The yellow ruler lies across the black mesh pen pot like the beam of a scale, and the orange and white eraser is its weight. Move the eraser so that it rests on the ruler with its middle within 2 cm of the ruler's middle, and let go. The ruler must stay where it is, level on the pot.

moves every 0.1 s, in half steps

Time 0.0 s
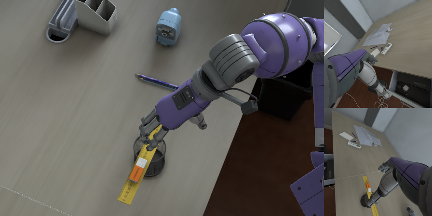C561 R516744368500600500408500461096t515488623i521606624m504606625r487607622e596724414 L531761267500600500592500539096t515512623i521394624m504394625r487393622e577744212

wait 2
Ri501500500r500489501
Ri502500500m501500500r500458494
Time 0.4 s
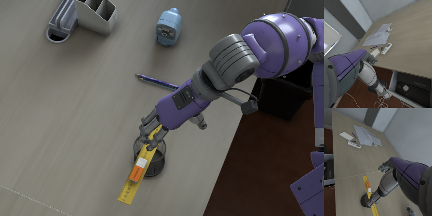C561 R516744368500600500408500462096t515488623i521606624m504606625r487606622e596724414 L531761267500600500592500539096t515512623i521394624m504394625r487393622e577744212

Ri502500500m502500500r502437467
Rm502500500r503449447
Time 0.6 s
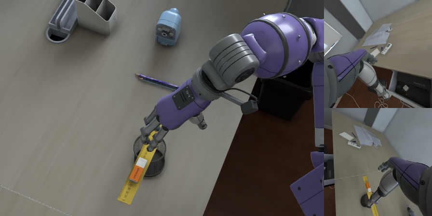C561 R516744368500600500408500462096t515488623i523605624m505606625r488563614e596724414 L531761267500600500592500539096t515512623i521394624m504394625r487393622e577744212

Rr502478457
Rr501496479
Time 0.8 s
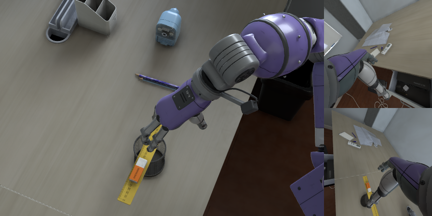C561 R516744368500600500408500462096t515488623i523606624m506606625r490540574e596724414 L531761267500600500592500539096t515512623i521394624m504394625r487393622e577744212

Rr500499493
Ri501498501r500500495
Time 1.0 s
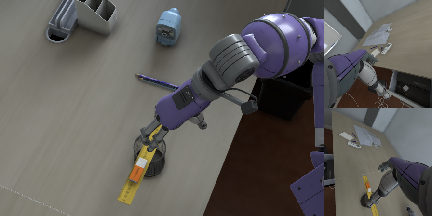C561 R516744368500600500408500462096t515488623i523606624m506606625r490540570e596724414 L531761267500600500592500539096t515512623i521394624m504394625r487393622e577744212

R500502500t500506501i500491501m500494500
R497506500500502500500t500511501i500486501m500488500
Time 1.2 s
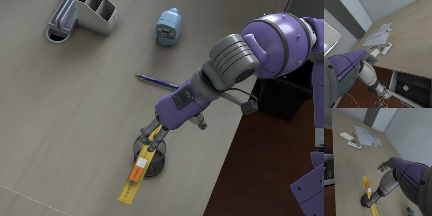C561 R516744368500600500408500462096t515489623i524602625m506605625r490540566e596724414 L531761267500600500592500539096t515512623i521394624m504394625r487393622e577744212

R494512501500506500500t500511501i500488500m500488500
R493518502500510500500t500512500i500490500m500488500
